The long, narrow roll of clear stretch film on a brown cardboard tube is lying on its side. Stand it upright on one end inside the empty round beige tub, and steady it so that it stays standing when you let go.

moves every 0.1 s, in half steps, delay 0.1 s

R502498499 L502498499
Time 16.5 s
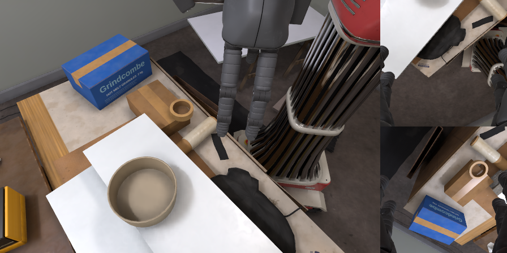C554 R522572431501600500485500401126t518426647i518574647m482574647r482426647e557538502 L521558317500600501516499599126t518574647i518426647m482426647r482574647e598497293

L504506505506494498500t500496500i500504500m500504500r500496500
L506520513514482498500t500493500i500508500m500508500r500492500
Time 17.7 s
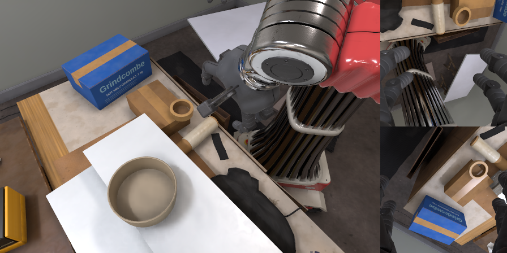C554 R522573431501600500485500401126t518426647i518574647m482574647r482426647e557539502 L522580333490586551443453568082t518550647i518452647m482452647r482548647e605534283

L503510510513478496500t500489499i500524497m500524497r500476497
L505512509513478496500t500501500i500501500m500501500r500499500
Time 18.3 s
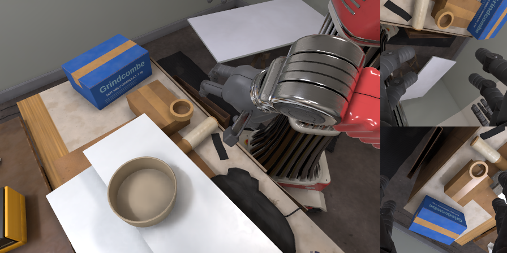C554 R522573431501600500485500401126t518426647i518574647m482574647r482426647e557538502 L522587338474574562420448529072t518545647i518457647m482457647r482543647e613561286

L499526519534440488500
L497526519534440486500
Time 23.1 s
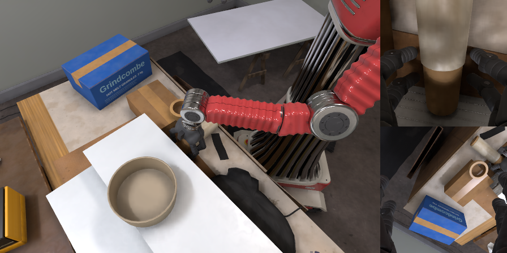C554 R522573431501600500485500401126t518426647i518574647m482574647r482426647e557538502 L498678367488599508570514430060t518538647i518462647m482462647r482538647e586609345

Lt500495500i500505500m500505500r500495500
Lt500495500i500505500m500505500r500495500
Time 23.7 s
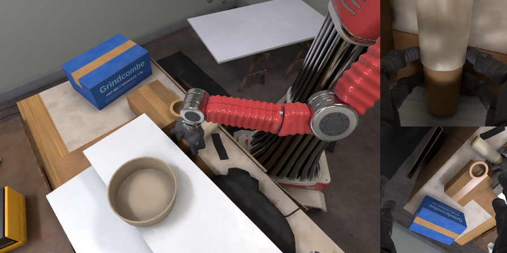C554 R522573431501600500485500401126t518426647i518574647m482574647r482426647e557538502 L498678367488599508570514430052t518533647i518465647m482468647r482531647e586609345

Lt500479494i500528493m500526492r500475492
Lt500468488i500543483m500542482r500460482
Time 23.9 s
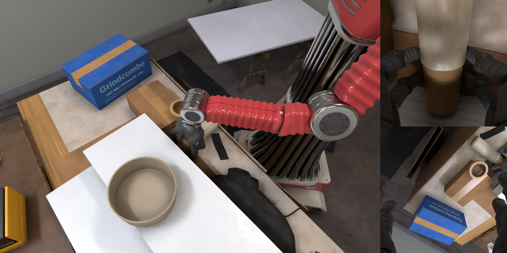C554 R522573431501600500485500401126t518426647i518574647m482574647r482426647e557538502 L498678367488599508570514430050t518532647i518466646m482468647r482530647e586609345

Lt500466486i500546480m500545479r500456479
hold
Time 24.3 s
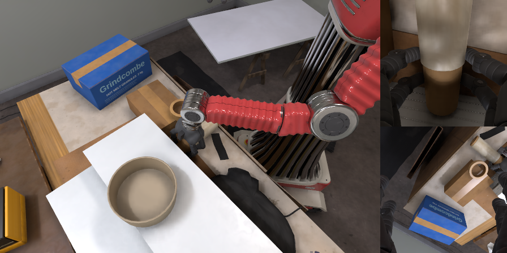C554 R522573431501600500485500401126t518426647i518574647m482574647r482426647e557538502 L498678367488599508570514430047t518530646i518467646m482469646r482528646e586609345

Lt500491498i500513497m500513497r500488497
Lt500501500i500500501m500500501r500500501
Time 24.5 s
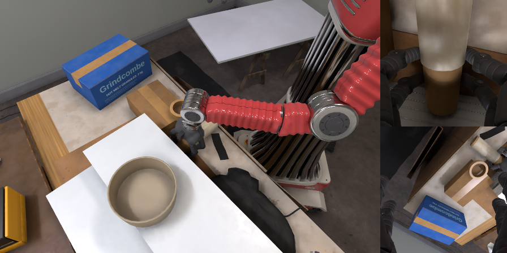C554 R522573431501600500485500401126t518426647i518574647m482574647r482426647e557538502 L498678367488599508570514430047t518530646i518467646m482469646r482529646e586609345

Li500499500m500499500r500501500
Lt500501500
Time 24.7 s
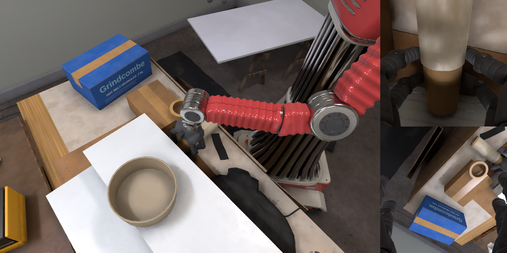C554 R522573431501600500485500401126t518426647i518574647m482574647r482426647e557538502 L498678367488599508570514430051t518532646i518465647m482468647r482530647e586609345

Li500500499m500500499r500500499
Lt500502500i500498500m500498500r500502500
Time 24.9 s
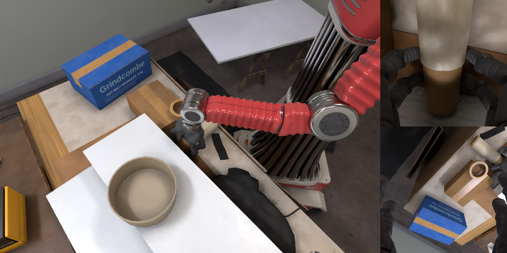C554 R522573431501600500485500401126t518426647i518574647m482574647r482426647e557538502 L498678367488599508570514430052t518533646i518465646m482467647r482531646e586609345

Lt500506500i500494500m500493500r500508500
Lt500509500i500492500m500492500r500510500
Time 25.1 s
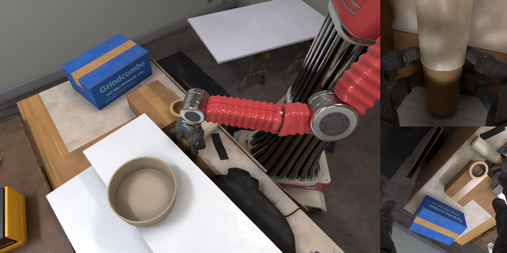C554 R522573431501600500485500401126t518426647i518574647m482574647r482426647e557538502 L498678367488599508570514430054t518534646i518464646m482466647r482532646e586609345

Lt500506500i500495500m500495500r500507500
Lt500502500i500499500
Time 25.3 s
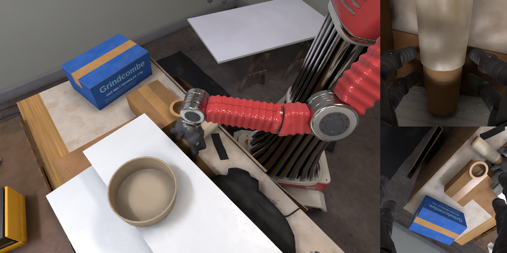C554 R522573431501600500485500401126t518426647i518574647m482574647r482426647e557538502 L498678367488599508570514430065t518540646i518459646m482461647r482538646e586609345

Li500502500
hold
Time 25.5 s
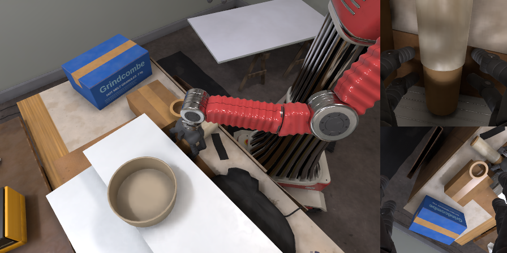C554 R522573431501600500485500401126t518426647i518574647m482574647r482426647e557538502 L498678367488599508570514430066t518541646i518458646m482460647r482540646e586609345

L500500500
L499502502t500498500i500502500m500502500r500498500
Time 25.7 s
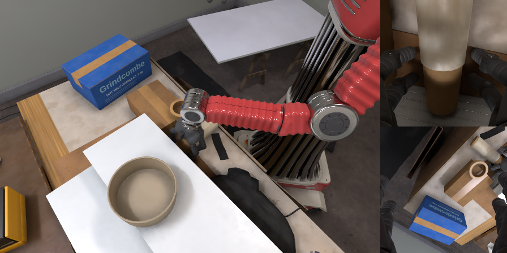C554 R522573431501600500485500401126t518426647i518574647m482574647r482426647e557538502 L498678367488599508570514430064t518540646i518460646m482460647r482540646e586609345

L499500502t500495500i500505500m500505500r500495500
L501498502
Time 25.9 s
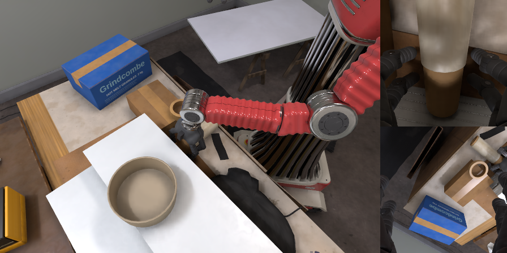C554 R522573431501600500485500401126t518426647i518574647m482574647r482426647e557538502 L498678368488599508570514430063t518539646i518460646m482461647r482539646e586609346

Lt500495500i500505500m500505500r500495500
Lt500495500i500505500m500505500r500495500
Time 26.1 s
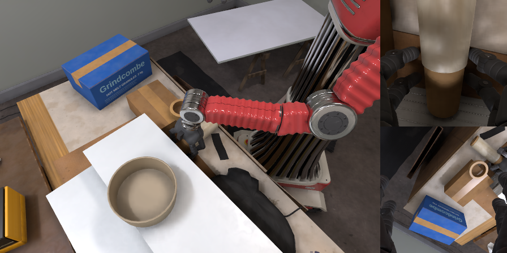C554 R522573431501600500485500401126t518426647i518574647m482574647r482426647e557538502 L498679368488599508570514430056t518536646i518464646m482464647r482536646e586609346

Lt500495500i500505500m500505500r500495500
Lt500501500i500501500m500505500r500495500
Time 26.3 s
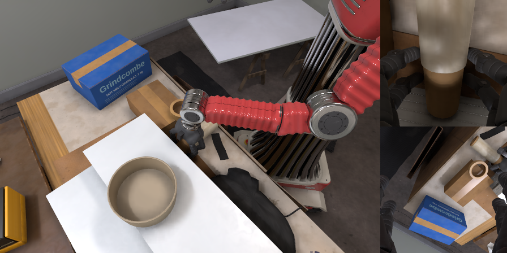C554 R522573431501600500485500401126t518426647i518574647m482574647r482426647e557538502 L498679368488599508570514430053t518534647i518465646m482466647r482533646e586609346

Li500499500m500501500r500499500
Lt500487497i500517496m500517496r500484496
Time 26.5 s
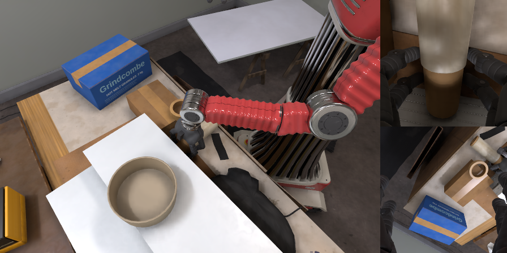C554 R522573431501600500485500401126t518426647i518574647m482574647r482426647e557538502 L498679368488599508570514430053t518535647i518465646m482468647r482532647e586609346

Lt500474493i500534489m500534488r500467488
Lt500466488i500546480m500545479r500455479
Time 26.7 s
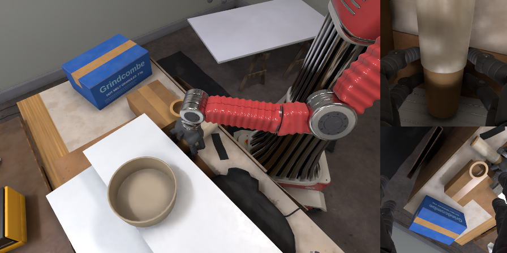C554 R522573431501600500485500401126t518426647i518574647m482574647r482426647e557538502 L498679368488599508570514430050t518533646i518467646m482469646r482531646e586609346

hold
Lr500457480
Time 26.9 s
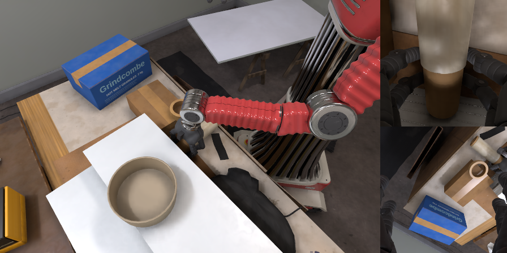C554 R522573431501600500485500401126t518426647i518574647m482574647r482426647e557538502 L498679368488599508570514430048t518532646i518467646m482470646r482530646e586609346

hold
hold
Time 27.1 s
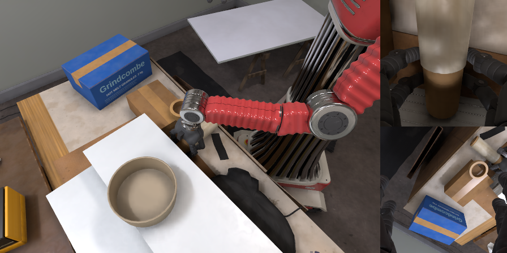C554 R522573431501600500485500401126t518426647i518574647m482574647r482426647e557538502 L498679368488599508570514430048t518531646i518467646m482470646r482530646e586609346

L510474499
L518452497499502502500
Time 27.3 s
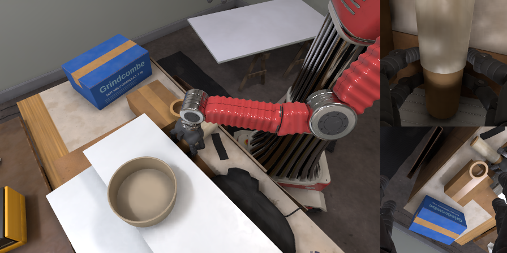C554 R522573431501600500485500401126t518426647i518574647m482574647r482426647e557538502 L498678368488599508570514430048t518531646i518467646m482470646r482530646e586609346

L527430492498506509500
L534414488498510515500
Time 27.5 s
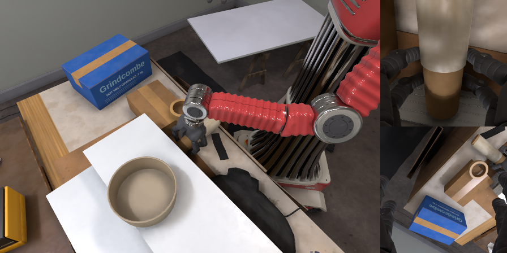C554 R522573431501600500485500401126t518426647i518574647m482574647r482426647e557538502 L500672367487599508568515429048t518531646i518468646m482470646r482530646e588609344

L534408488498514521500
L530412489497518526500
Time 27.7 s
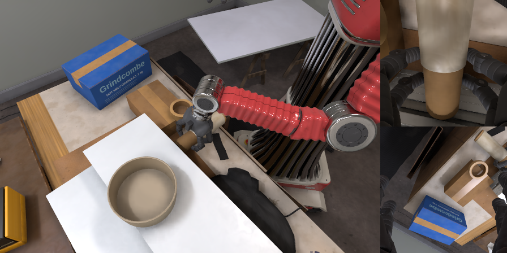C554 R522573431501600500485500401126t518426647i518574647m482574647r482426647e557538502 L504662366480598508564519426048t518531646i518468646m482470646r482530646e594610338

L527414486498520530500
L527414484498522530500
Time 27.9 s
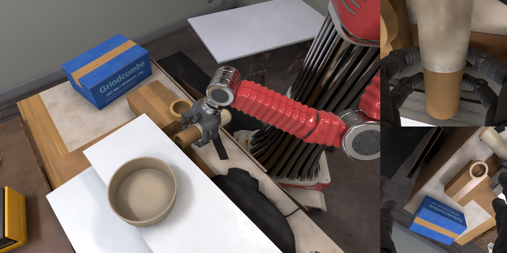C554 R522573431501600500485500401126t518426647i518574647m482574647r482426647e557538502 L506653365470595508556524421048t518531646i518468646m482470646r482530646e600610333

L525418485497524528500
L521420486497524528500
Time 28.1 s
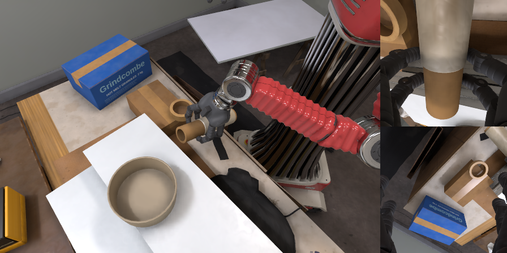C554 R522573431501600500485500401126t518426647i518574647m482574647r482426647e557539502 L509644363460591510546529416048t518531646i518468646m482470646r482530646e606609326

L518424482497524528500
L515426481497526528500
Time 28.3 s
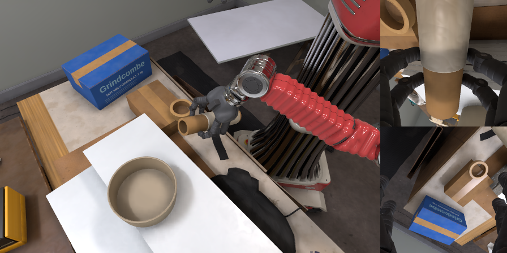C554 R522573431501600500485500401126t518426647i518574647m482574647r482426647e557539502 L511635362451586513535533412048t518531646i518468646m482470646r482530646e611606321

L515426481499526527500
L513424480499528527500
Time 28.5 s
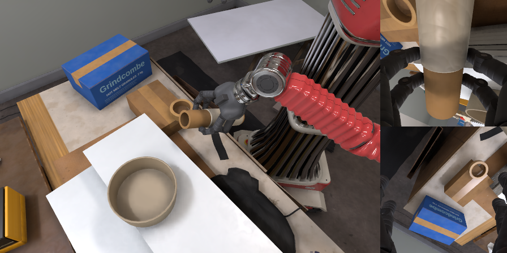C554 R522573431501600500485500401126t518426647i518574647m482574647r482426647e557539502 L512627360444581517522535409048t518531646i518468646m482470646r482530646e616603315

L510424476499526527500
L507426473499526527500
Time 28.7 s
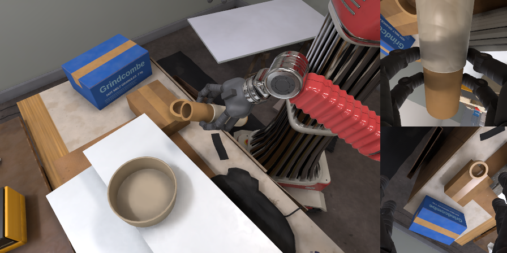C554 R522573431501600500485500401126t518426647i518574647m482574647r482426647e557539502 L513619358438575523509536407048t518531646i518468646m482470646r482530646e620599310

L505426467499526527500
L500428465501526527500e535456461
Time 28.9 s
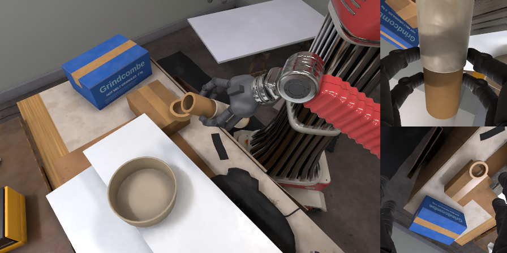C554 R522573431501600500485500401126t518426647i518574647m482574647r482426647e557539502 L514611355433568529495536407048t518531646i518468646m482470646r482530646e625595305

L494430464502524529500e530458467
L490430463500522531500e524466475
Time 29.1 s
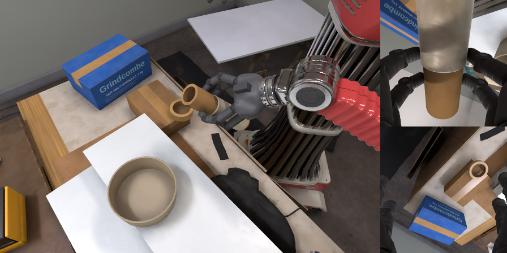C554 R522572431501600500485500401126t518426647i518574647m482574647r482426647e557538502 L514603351430561537483535408048t518531646i518468646m482470646r482530646e629590301

L482430457500520531500
L473432449502518530500
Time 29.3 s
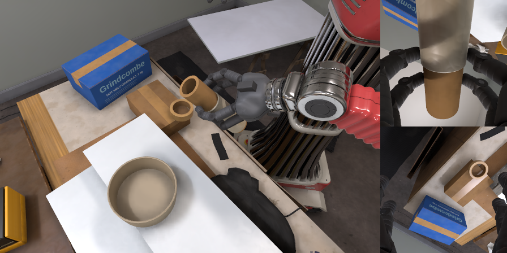C554 R522573431501600500485500401126t518426647i518574647m482574647r482426647e557538502 L512596347426552543471532410048t518531646i518468646m482470646r482530646e631586298

L467436443501518533500
L464444439502516535500
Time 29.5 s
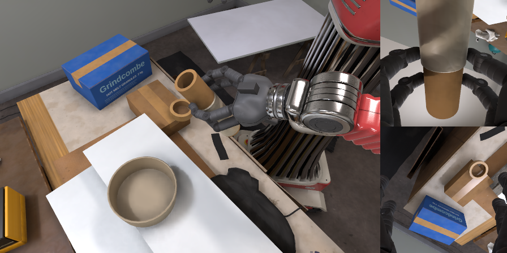C554 R522573431501600500485500401126t518426647i518574647m482574647r482426647e557539502 L509588341424543548461529413048t518531646i518468646m482470646r482530646e632584296

L458450439502512535500
L448456436500510535500
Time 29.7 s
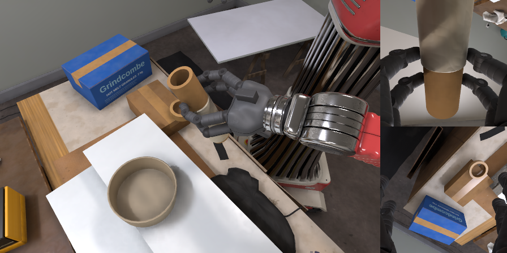C554 R522573431501600500485500401126t518426647i518574647m482574647r482426647e557539502 L505582335422533553453524415048t518531646i518468646m482470646r482530646e630585297

L440466434498510536500
L433478434497510534500
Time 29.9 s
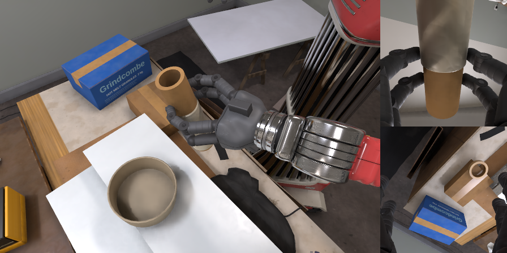C554 R522572431501600500485500401126t518426647i518574647m482574647r482426647e557539502 L499578328420522556447517417048t518531646i518468646m482470646r482530646e626588299

L430492430497510532500e410524534
L431504432496508530500
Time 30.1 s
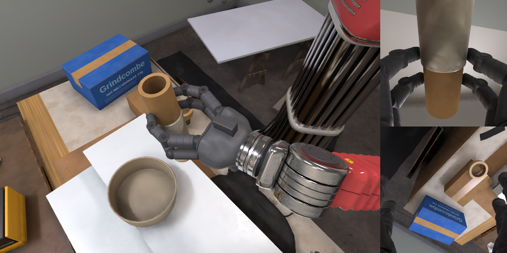C554 R522573431501600500485500401126t518426647i518574647m482574647r482426647e557539503 L491576320420513559442509419048t518531646i518468646m482470646r482530646e617591302

L441518444498504521500
L454528455497502513500
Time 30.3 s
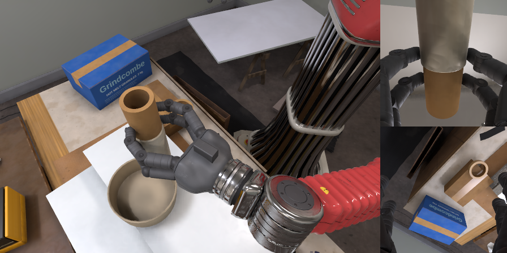C554 R522573431501600500485500401126t518426647i518574647m482574647r482426647e557539503 L484577313421505562439502421048t518531646i518468646m482470646r482530646e607592305

L473532472
L488530487
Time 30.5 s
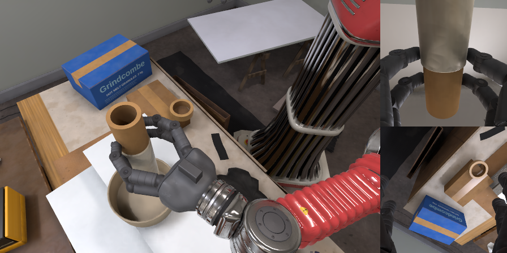C554 R522573431501600500485500401126t518426647i518574647m482574647r482426647e557539503 L479581309422502562438499422048t518531646i518468646m482470646r482530646e599591307

L499518496
hold
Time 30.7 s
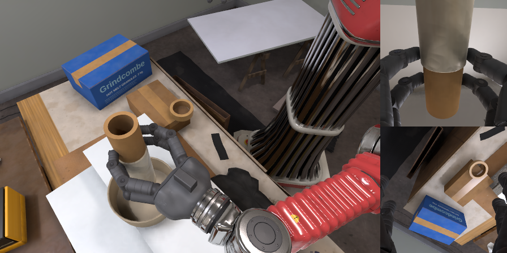C554 R522573431501600500485500401126t518426647i518574647m482574647r482426647e557539502 L478585308422502562438499422048t518531646i518468646m482470646r482530646e596591309

hold
L502494499
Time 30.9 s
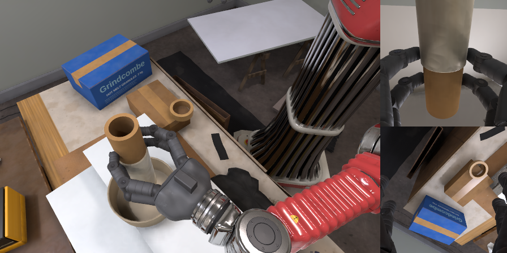C554 R522573431501600500485500401126t518426647i518574647m482574647r482426647e557539502 L478585308421502562438499421048t518531646i518468646m482470646r482530646e596592309

hold
hold
L500514500
